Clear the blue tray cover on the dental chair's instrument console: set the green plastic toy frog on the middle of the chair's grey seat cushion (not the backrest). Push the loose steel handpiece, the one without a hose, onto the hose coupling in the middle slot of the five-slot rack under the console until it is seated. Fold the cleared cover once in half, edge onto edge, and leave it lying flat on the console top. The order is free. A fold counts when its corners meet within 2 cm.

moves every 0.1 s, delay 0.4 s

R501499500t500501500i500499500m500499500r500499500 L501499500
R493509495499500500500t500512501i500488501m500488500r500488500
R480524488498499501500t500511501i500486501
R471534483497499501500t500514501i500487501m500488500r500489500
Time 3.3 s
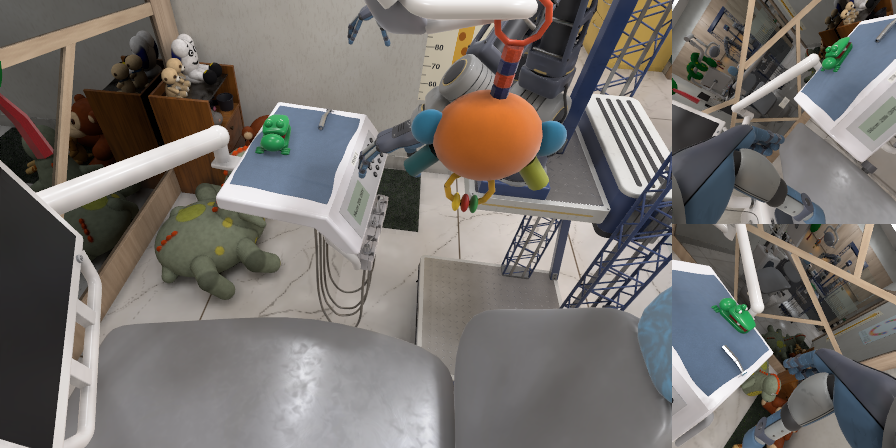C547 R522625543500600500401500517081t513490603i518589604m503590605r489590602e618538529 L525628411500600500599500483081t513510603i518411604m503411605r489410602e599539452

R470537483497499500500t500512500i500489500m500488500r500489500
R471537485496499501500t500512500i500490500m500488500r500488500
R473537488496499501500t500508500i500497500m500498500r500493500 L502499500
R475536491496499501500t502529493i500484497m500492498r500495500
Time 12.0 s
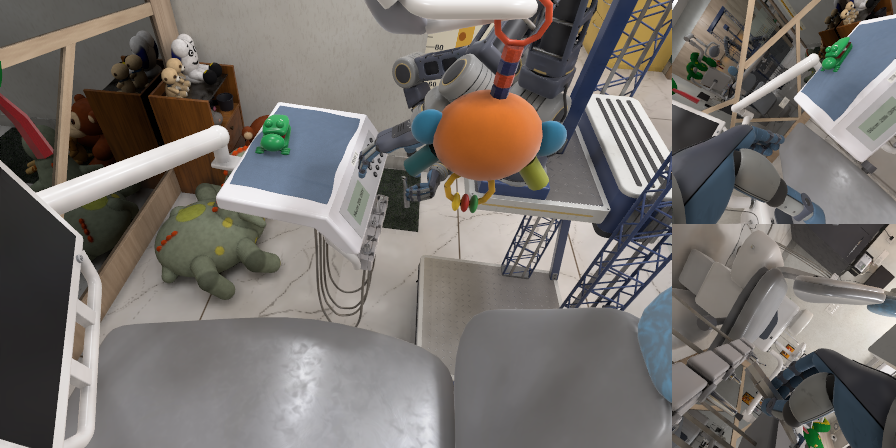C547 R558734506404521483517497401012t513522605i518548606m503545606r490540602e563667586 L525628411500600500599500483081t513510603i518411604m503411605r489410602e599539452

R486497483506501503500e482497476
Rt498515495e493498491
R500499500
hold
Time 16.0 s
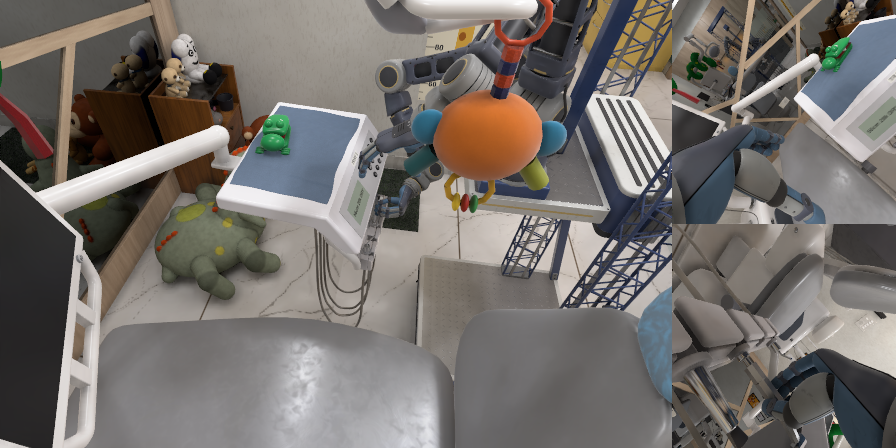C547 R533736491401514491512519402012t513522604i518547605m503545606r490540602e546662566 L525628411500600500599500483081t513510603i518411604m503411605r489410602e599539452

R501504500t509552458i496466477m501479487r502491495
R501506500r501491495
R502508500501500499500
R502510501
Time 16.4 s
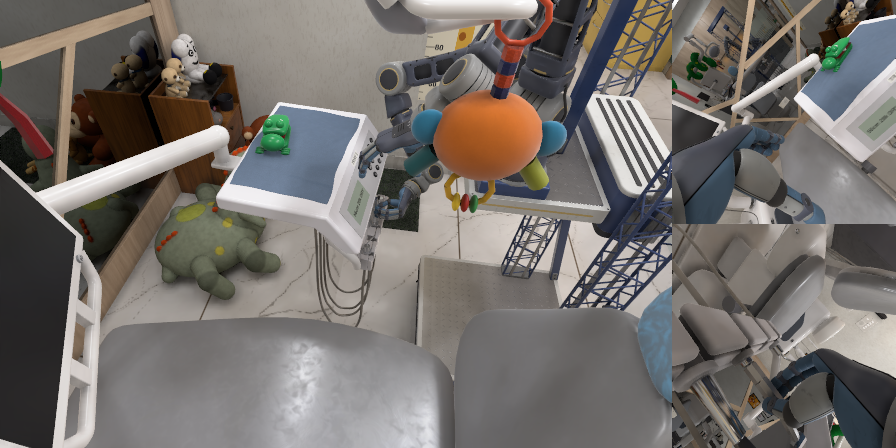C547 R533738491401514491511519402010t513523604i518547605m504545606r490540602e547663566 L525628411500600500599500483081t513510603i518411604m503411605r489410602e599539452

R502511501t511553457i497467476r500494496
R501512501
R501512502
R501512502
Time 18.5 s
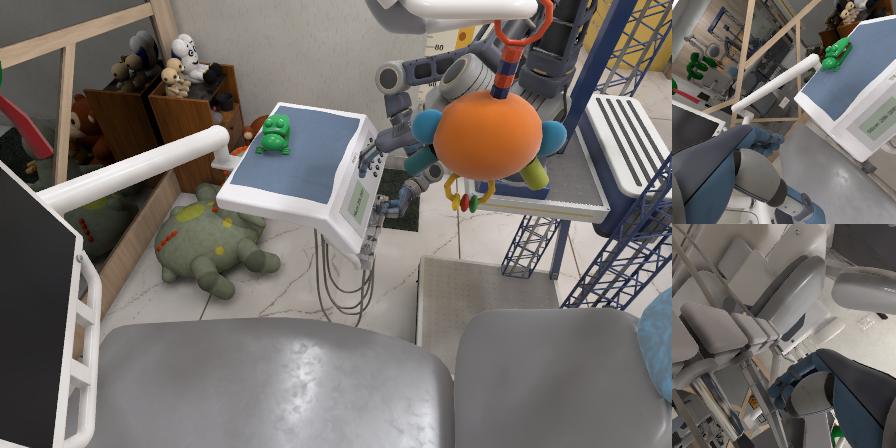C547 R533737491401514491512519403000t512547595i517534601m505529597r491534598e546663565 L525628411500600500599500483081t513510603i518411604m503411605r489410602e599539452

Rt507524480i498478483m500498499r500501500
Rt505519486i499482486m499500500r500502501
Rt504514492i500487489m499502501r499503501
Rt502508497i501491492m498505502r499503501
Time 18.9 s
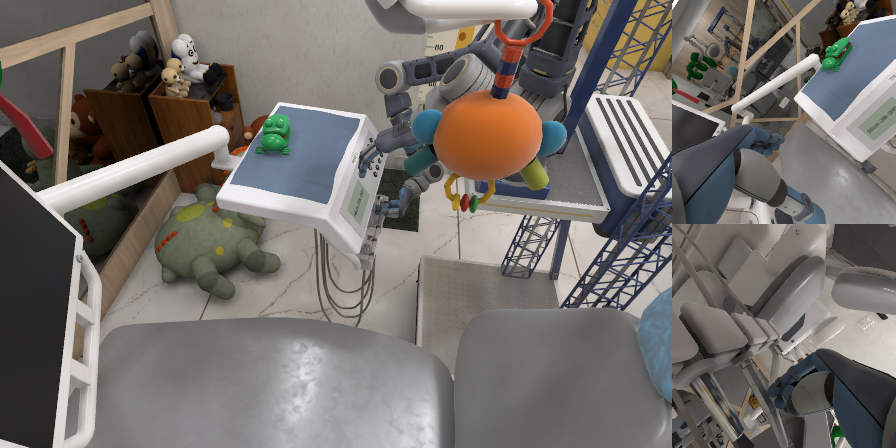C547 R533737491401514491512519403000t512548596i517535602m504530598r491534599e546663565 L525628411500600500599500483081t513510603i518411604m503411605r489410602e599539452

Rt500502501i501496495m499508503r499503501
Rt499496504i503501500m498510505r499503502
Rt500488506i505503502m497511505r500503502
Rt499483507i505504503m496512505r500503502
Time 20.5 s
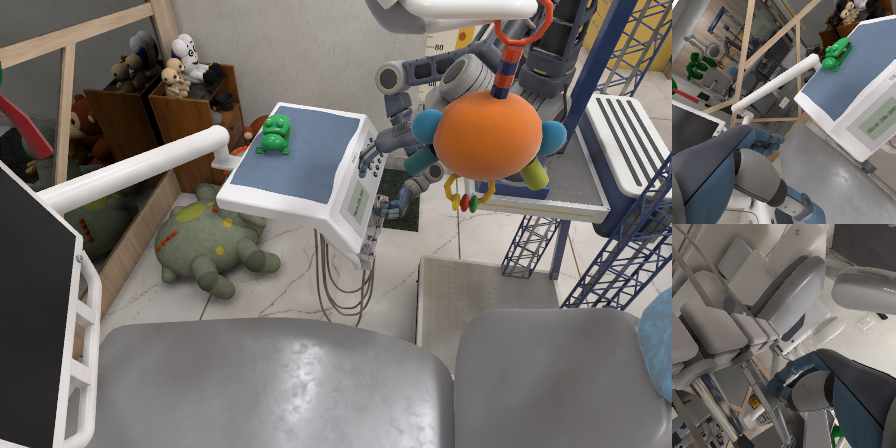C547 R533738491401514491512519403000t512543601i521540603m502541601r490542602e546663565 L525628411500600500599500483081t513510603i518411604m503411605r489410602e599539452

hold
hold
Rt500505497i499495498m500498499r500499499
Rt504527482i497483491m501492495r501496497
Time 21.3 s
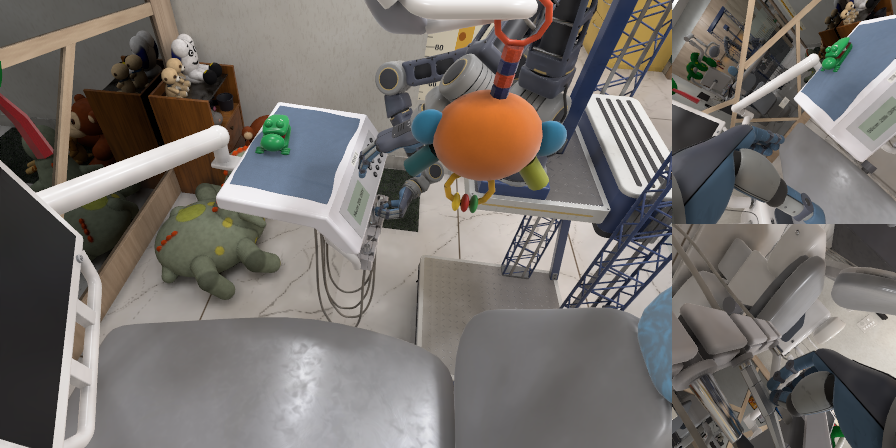C547 R533738491401514491512519403000t510537603i521539602m501543602r490541602e546663565 L525628411500600500599500483081t513510603i518411604m503411605r489410602e599539452

R501499500t496484511i505512504m495505502
Ri505511503
Rt497486506i503507502
Ri502505501
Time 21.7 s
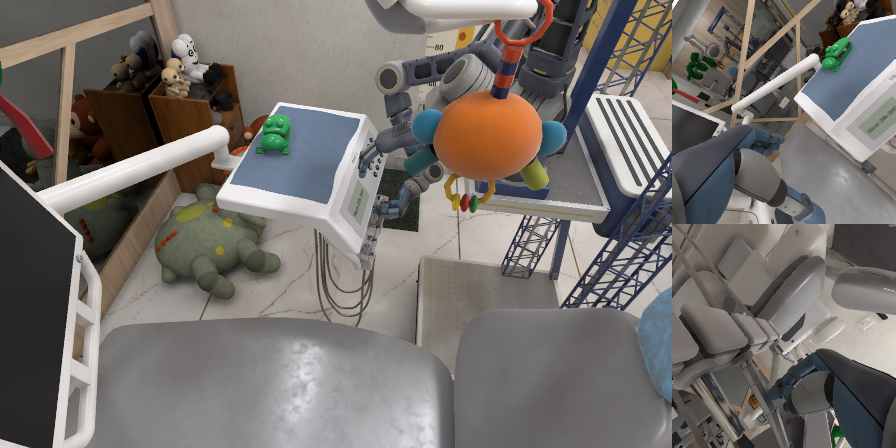C547 R533738491401514491512519403000t513549595i516531599m506543602r491535599e546663565 L525628411500600500599500483081t513510603i518411604m503411605r489410602e599539452

Rt500497501i500504501m501505501
Rt502510496i499502499m501501499r500503501
Rt506533480i497488493m502493496
Rt511545458i496477485m502485492
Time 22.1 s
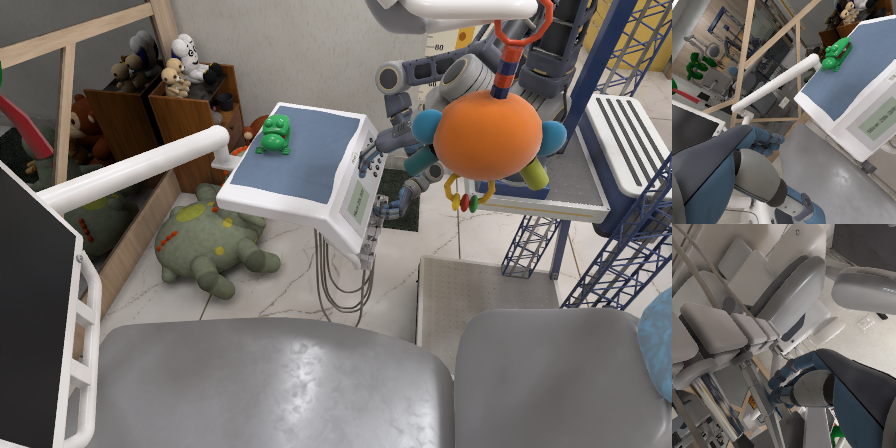C547 R533737491401514491512519403000t509537605i521543603m500548604r490541602e546663565 L525628411500600500599500483081t513510603i518411604m503411605r489410602e599539452

Rt510539459i495478486m502485492r500501500
Rt505516482i499489494m502492496
Rt502497505i501495497m500499500
Rt501493511i502498499m498503502
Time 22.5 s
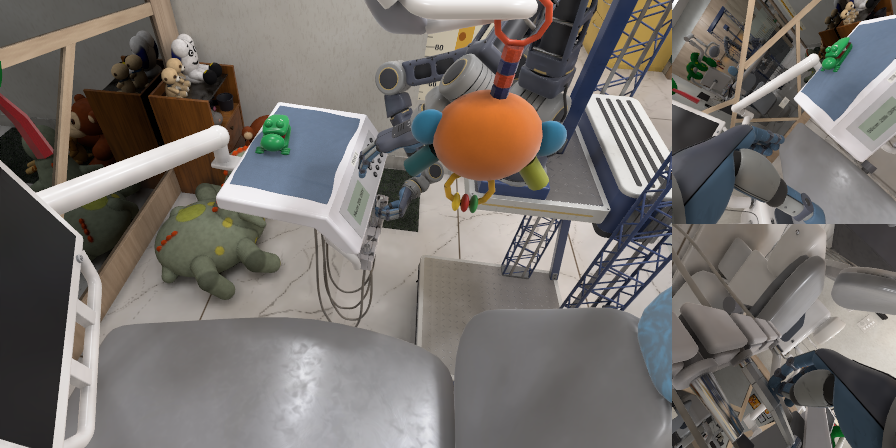C547 R533737491401514491512519403000t512555597i521540600m501547602r490544602e546663565 L525628411500600500599500483081t513510603i518411604m503411605r489410602e599539452

Rt503490511i502501499m499505503
Rt503488511i502505503m499507504
Rt502481513i503508505m499508504
Rt499479512i502512506m500507503
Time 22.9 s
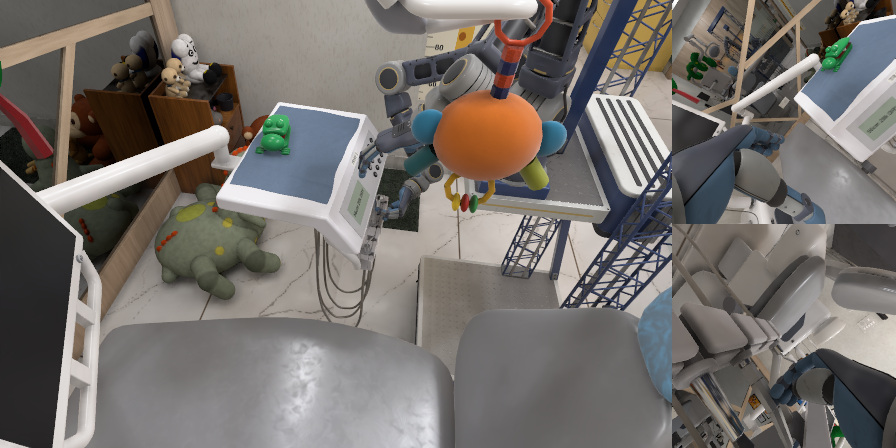C547 R533737491401514491512519403000t510570583i517533596m504537597r490544602e546663565 L525628411500600500599500483081t513510603i518411604m503411605r489410602e599539452

Rt498477511i501513506m500507503
Rt498479509i501511504
Rt498482508i502508503m499506502r500501500
Rt498475508i501511502m499510502r499507501
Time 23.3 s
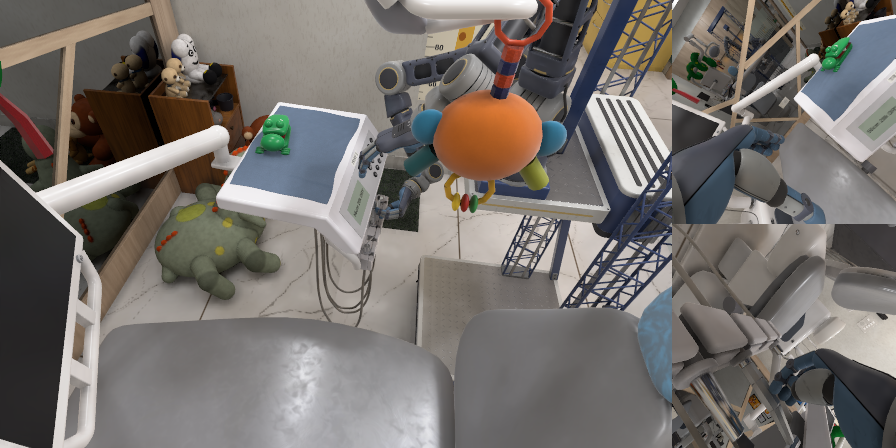C547 R533737491401514491512519403000t512560593i519538599m502543601r490545602e546663565 L525628411500600500599500483081t513510603i518411604m503411605r489410602e599539452

Rt497465508i502517503m499516502r500515500
Rt498465505i501518502m499515501r500517500
Rt500475500i500511500m501510500r500513499
Rt502476500i498505500
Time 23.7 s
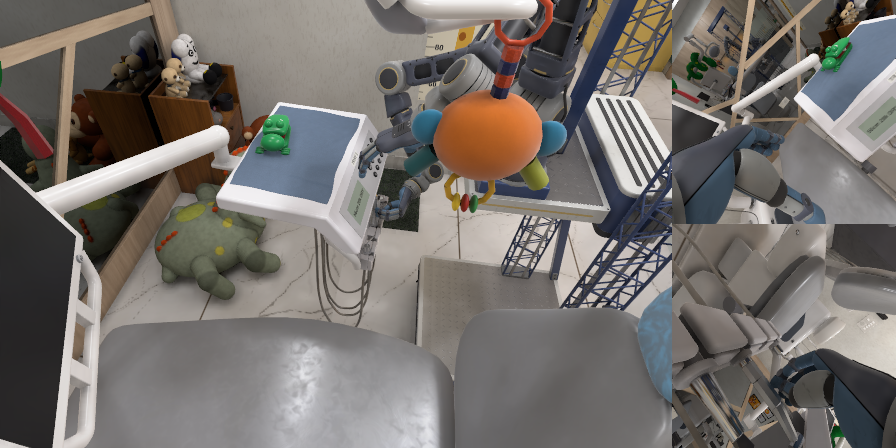C547 R533737491401514491512519403000t512550599i520547603m502547603r490545602e546663565 L525628411500600500599500483081t513510603i518411604m503411605r489410602e599539452

Rt503478499
Rt504481499i498500500
Rt505484499i499499500
Rt505487500i499499500m501499501
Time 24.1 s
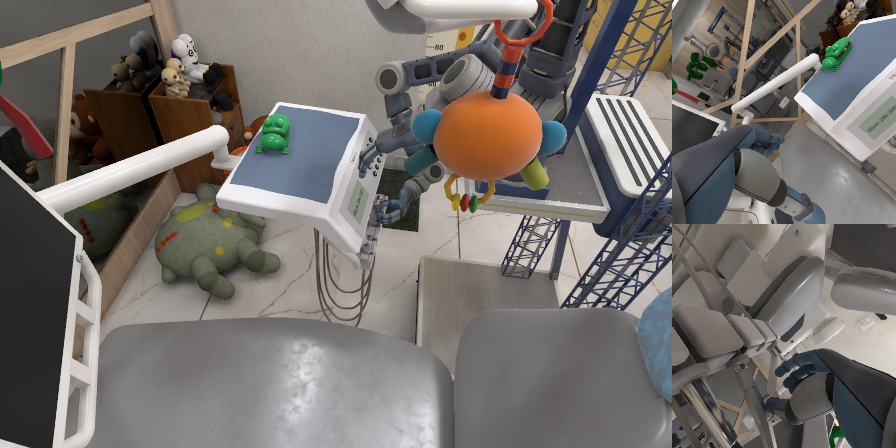C547 R533737490401514491512519403025t510526604i521565605m501563604r489561602e546663565 L525628411500600500599500483081t513510603i518411604m503411605r489410602e599539452

hold
R499501501t502496501i499499500
R500502500499500501500t499508501i499499500
R501502499t497511501
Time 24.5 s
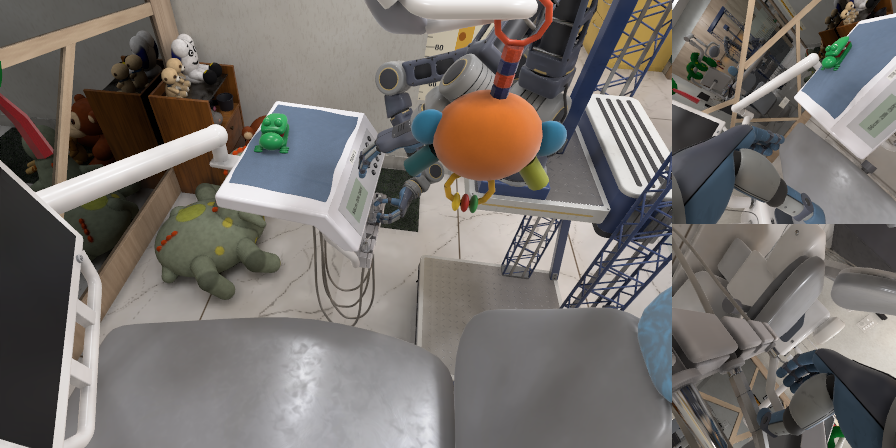C547 R533737491401514491512519403043t513509603i519566605m503565604r489564602e546663565 L525628411500600500599500483081t513510603i518411604m503411605r489410602e599539452

R501502500t498510501
hold
Rt499504500
hold
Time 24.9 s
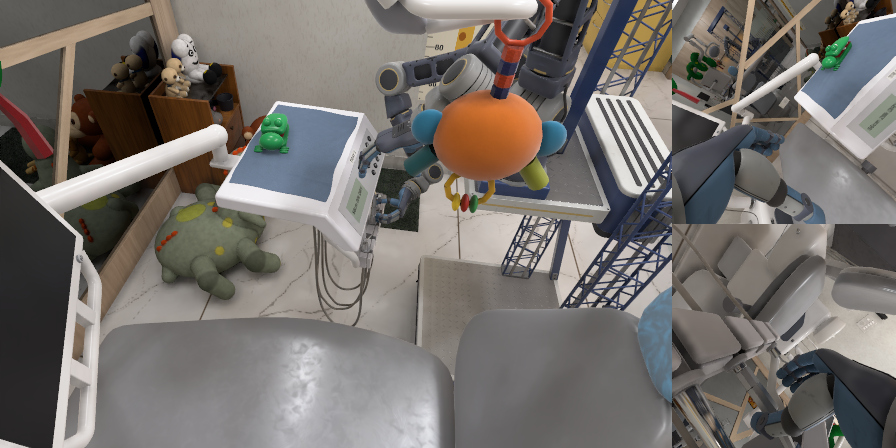C547 R533738491401513491511519402045t515507604i518565605m504564605r489564602e547663565 L525628411500600500599500483081t513510603i518411604m503411605r489410602e599539452

Rt499503500
hold
Rt500502500
hold
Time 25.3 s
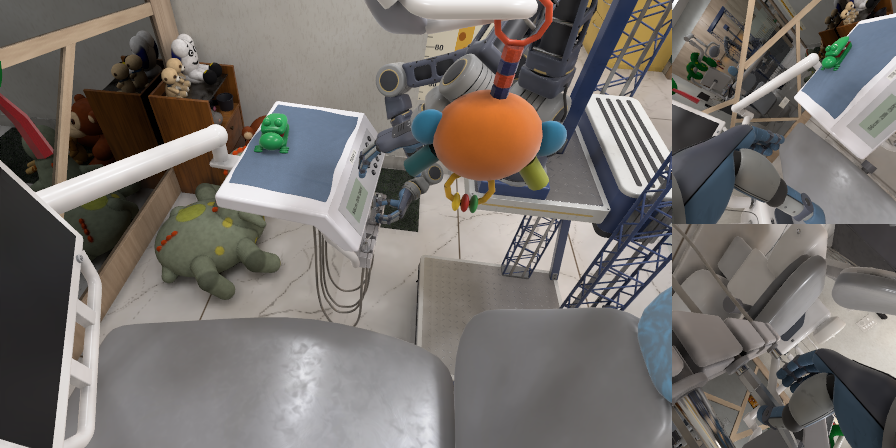C547 R533739491401513491511519402038t513514605i518564605m504564605r489564602e547664565 L525628411500600500599500483081t513510603i518411604m503411605r489410602e599539452

hold
Rt501501500
hold
hold
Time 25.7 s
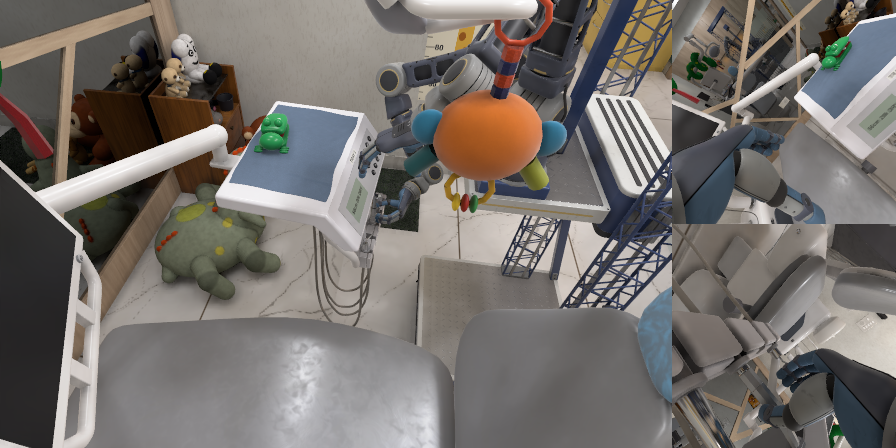C547 R533739491401513491511519402036t512515605i518564605m504564605r489564602e547664565 L525628411500600500599500483081t513510603i518411604m503411605r489410602e599539452

hold
hold
Rt500500499
hold
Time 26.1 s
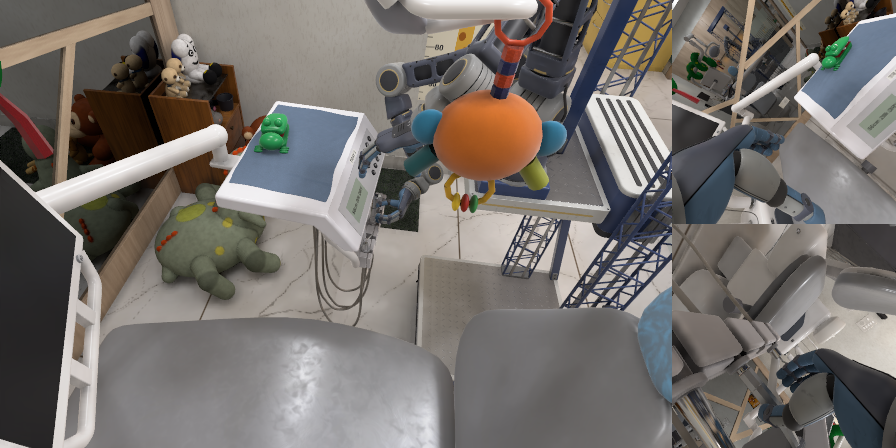C547 R533739491401513491511519402036t513516605i518564605m504564605r489564602e547664565 L525628411500600500599500483081t513510603i518411604m503411605r489410602e599539452

hold
hold
Rt500500501
hold
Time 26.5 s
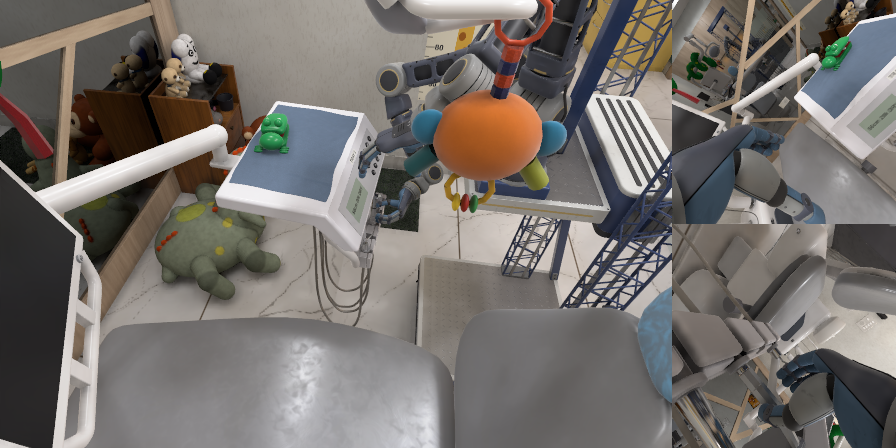C547 R533739491401513491511519402036t513516604i518564605m504564605r489564602e547664565 L525628411500600500599500483081t513510603i518411604m503411605r489410602e599539452

hold
hold
hold
hold
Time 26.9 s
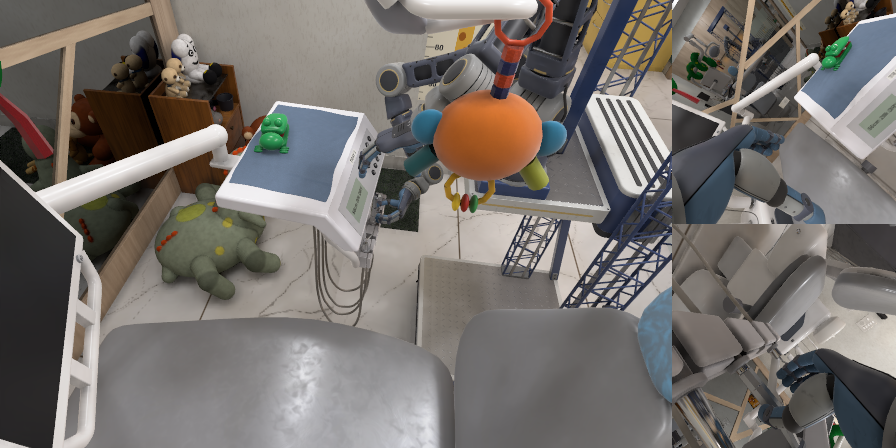C547 R533739491401513491511519402037t513515604i518564605m504564605r489564602e547664565 L525628411500600500599500483081t513510603i518411604m503411605r489410602e599539452

hold
hold
hold
hold
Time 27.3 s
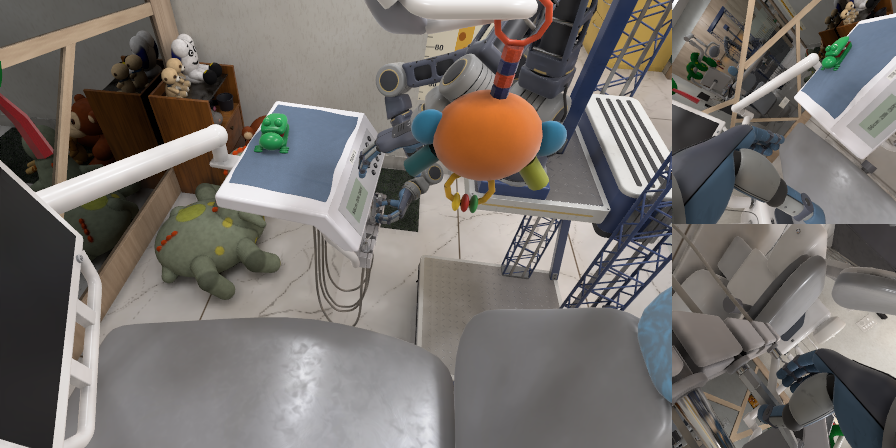C547 R533739491401513491511519402037t513515605i518564605m504564605r489564602e547664565 L525628411500600500599500483081t513510603i518411604m503411605r489410602e599539452

hold
Rt500501499
hold
hold
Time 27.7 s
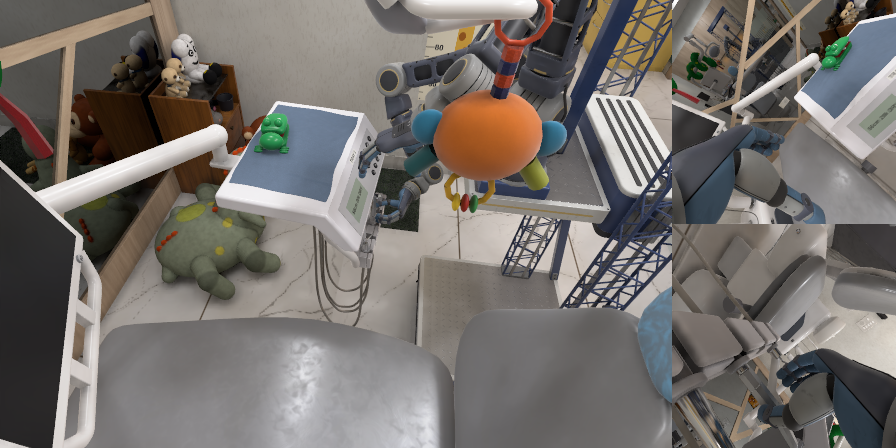C547 R533739491401513491511519402037t513515605i518564605m504564605r489564602e547664565 L525628411500600500599500483081t513510603i518411604m503411605r489410602e599539452

hold
hold
R500500502
R498500505
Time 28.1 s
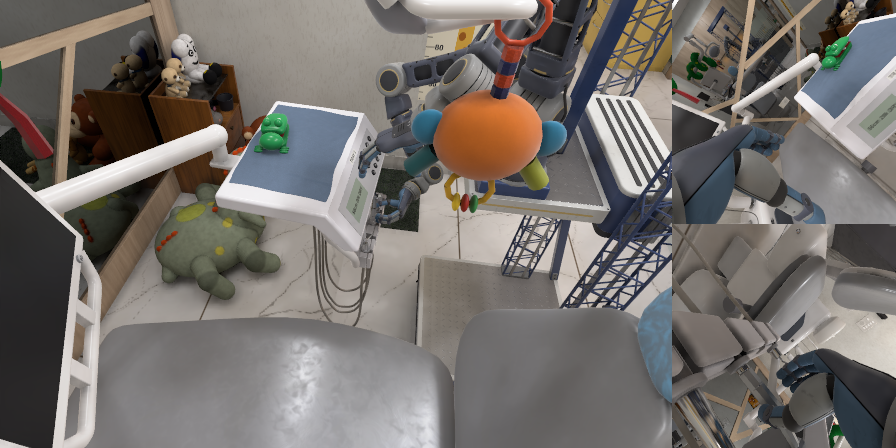C547 R533739491401513491511519402036t513515604i518564605m504564605r489564602e547664565 L525628411500600500599500483081t513510603i518411604m503411605r489410602e599539452

R498500506
R498500505
R499500503
hold
hold
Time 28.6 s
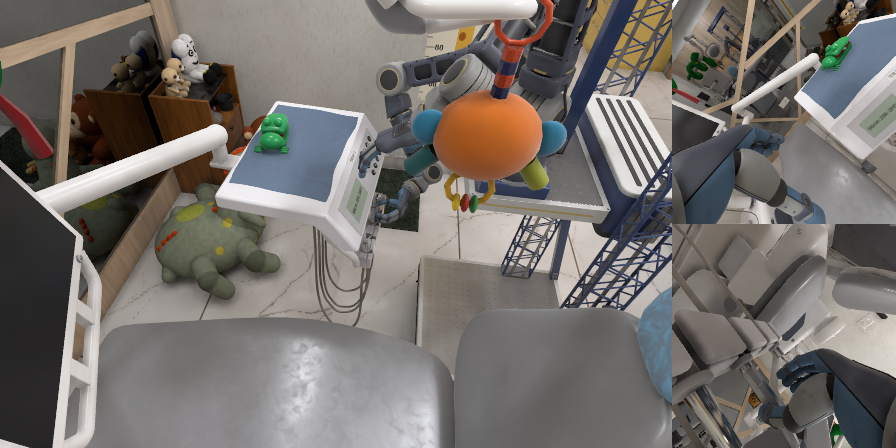C547 R532739492401513491511519402036t513515604i518564605m504564605r489564602e547664566 L525628411500600500599500483081t513510603i518411604m503411605r489410602e599539452

Rt500500501
hold
hold
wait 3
Rt500502499m500499500r500499500
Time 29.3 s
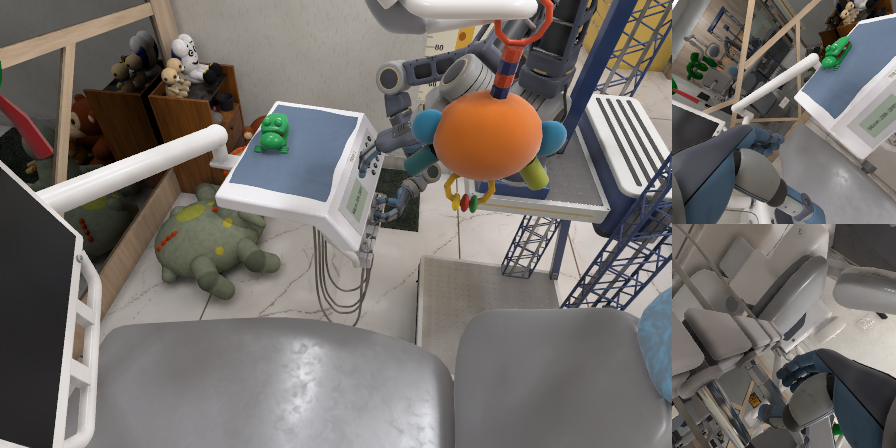C547 R532739494401513491511519402036t513515605i518564605m504564605r489564602e547663566 L525628411500600500599500483081t513510603i518411604m503411605r489410602e599539452

Rt500506499i500496500m500495500r500495500
R500499500t500505500
Ri500496500m500495500r500495500
Rt500503500i500496500m500495500r500495500
Rt500504500i500496500m500495500r500495500
Rt500505500m500495500r500495500
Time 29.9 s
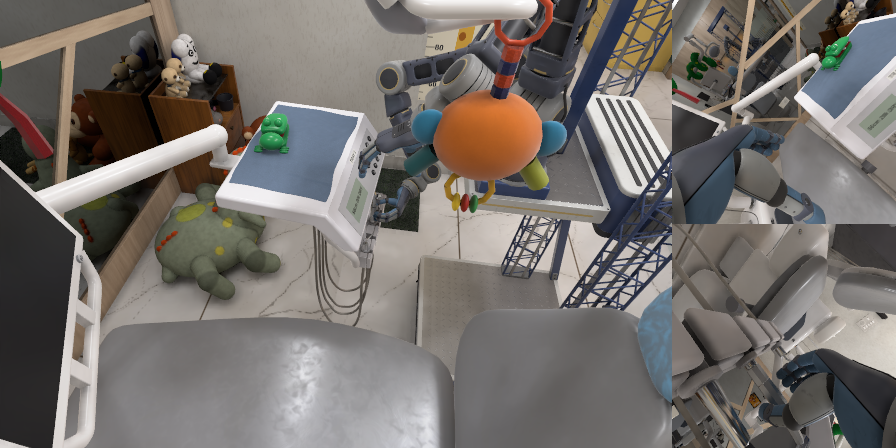C547 R532739493401513491511519402033t513517604i518564605m504562605r489563602e547663566 L525628411500600500599500483081t513510603i518411604m503411605r489410602e599539452

Rt500499500i500496500m500495500r500495500
Rm500495500r500495500
Ri500496501m500495500r500495500
Ri500496500m500495500r500495500
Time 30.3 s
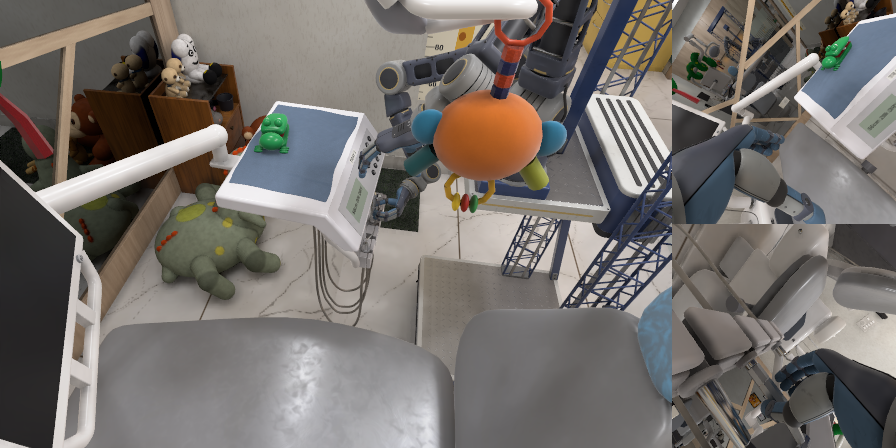C547 R531739494401513491511519402024t513521604i518558605m504556605r489556602e547663566 L525628411500600500599500483081t513510603i518411604m503411605r489410602e599539452

Ri500496500m500495500r500495500
Ri500494500m500495500r500495500
R500499500m500500499r500495500
R500498500i500495500m500501499
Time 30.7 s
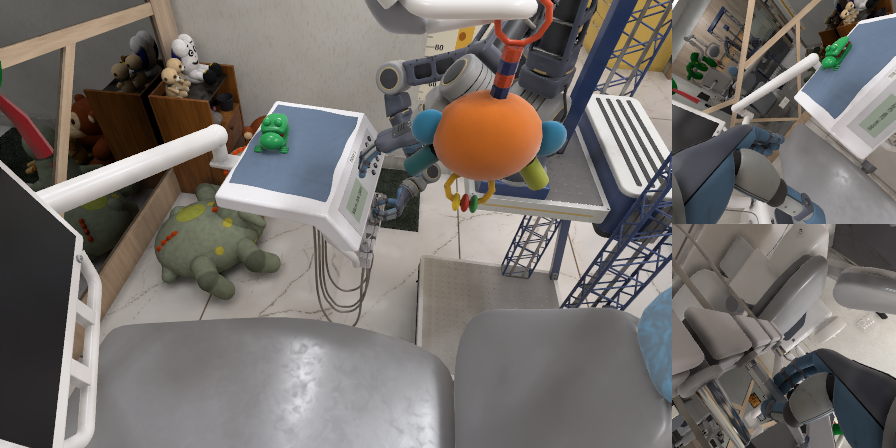C547 R531739494401513491511519402020t513521605i518555605m504551605r489551602e547663566 L525628411500600500599500483081t513510603i518411604m503411605r489410602e599539452

R501496500t500506499i500498499m500498499r500497500
R501496500t500513498i500495498m500495499
Rt501518495i499492496m500494498
Rt501518494i499491496m500494497
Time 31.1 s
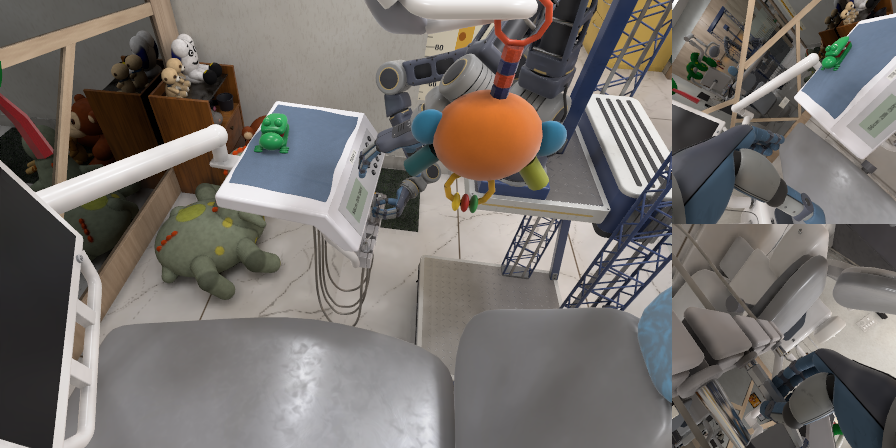C547 R531739493401514491511519402016t513519605i518549606m504546606r489544602e547663566 L525628411500600500599500483081t513510603i518411604m503411605r489410602e599539452

Rt501518495i499490496m500492497r500499500
hold
Rt500516495
hold
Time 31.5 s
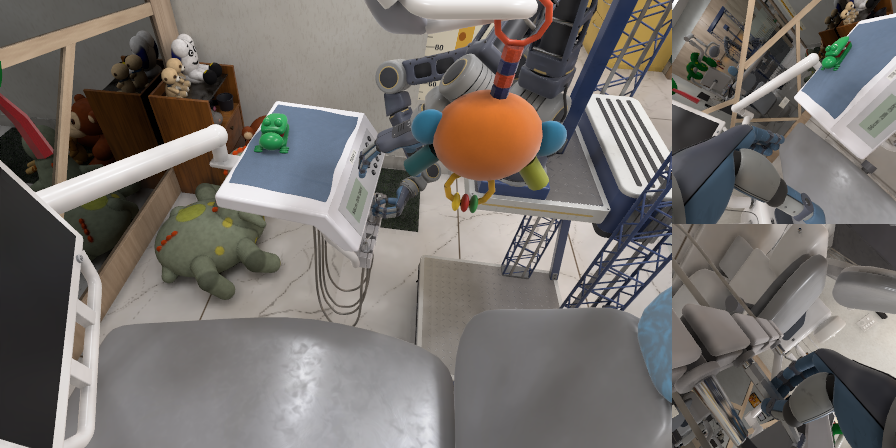C547 R531738493401514491511519402012t513523604i518547605m503546606r489541602e547662567 L525628411500600500599500483081t513510603i518411604m503411605r489410602e599539452

hold
hold
hold
Rt499516495m502492496
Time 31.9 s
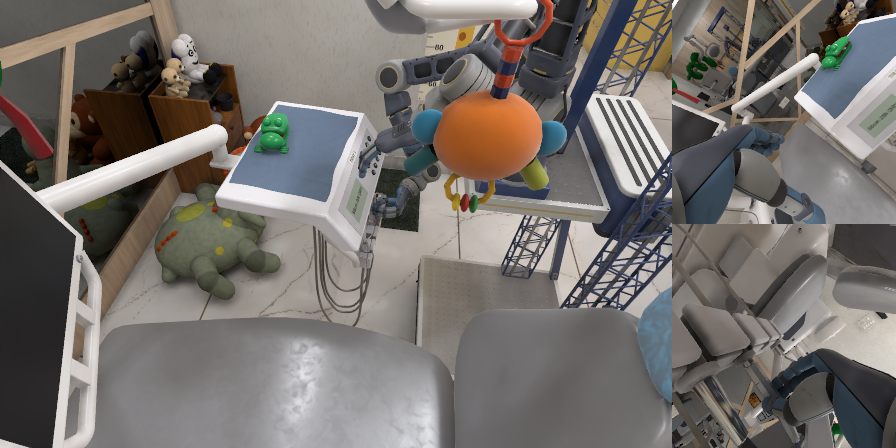C547 R531738493401513491511519402010t514524604i517547605m502545606r489541602e547662567 L525628411500600500599500483081t513510603i518411604m503411605r489410602e599539452

hold
hold
R501497500
R501496500
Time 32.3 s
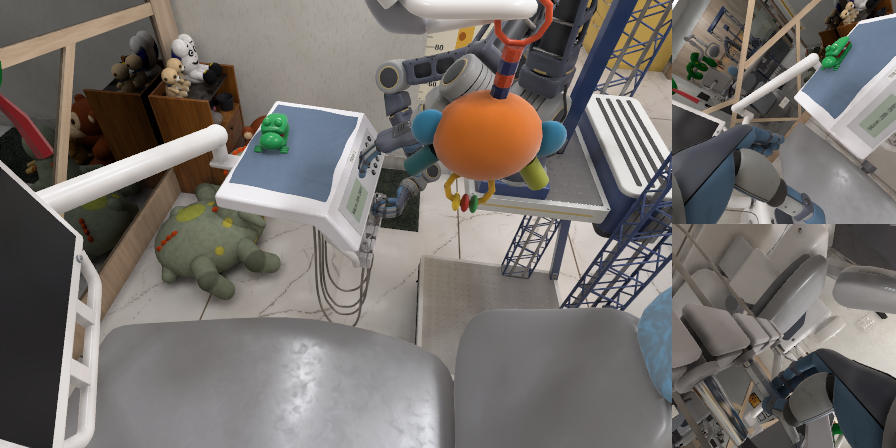C547 R531738493401513491511519402010t514524604i517547605m502545606r489541602e547662567 L525628411500600500599500483081t513510603i518411604m503411605r489410602e599539452

hold
hold
hold
hold
